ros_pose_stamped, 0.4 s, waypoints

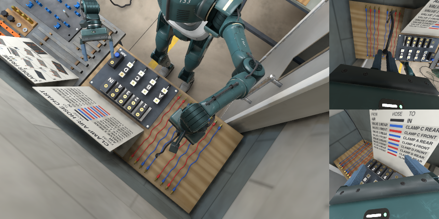R 494 -131 307, 65 64 -42, 70 -71 0, 110. L 553 369 451, 14 -2 -99, -14 -99 0, 14. Base. Camera 640 366 1208, -15 -12 -98, -62 79 0
right_pose: {position: {x: 0.4938, y: -0.1307, z: 0.3065}, orientation: {x: -0.779, y: -0.321, z: -0.499, w: 0.203}}
right_gripper: {position: 0.1100}
left_pose: {position: {x: 0.5529, y: 0.3687, z: 0.4513}, orientation: {x: 0.995, y: -0.068, z: 0.071, w: 0.004}}
left_gripper: {position: 0.0141}
base: {forward: 0.0000, left: 0.0000, turn_left: 0.000}

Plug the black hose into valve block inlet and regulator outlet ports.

right_pose: {position: {x: 0.4937, y: -0.1307, z: 0.3065}, orientation: {x: -0.779, y: -0.321, z: -0.499, w: 0.203}}
left_pose: {position: {x: 0.5531, y: 0.3688, z: 0.4511}, orientation: {x: 0.995, y: -0.068, z: 0.071, w: 0.004}}
left_gripper: {position: 0.0000}
base: {forward: -0.0001, left: 0.0001, turn_left: 0.000}
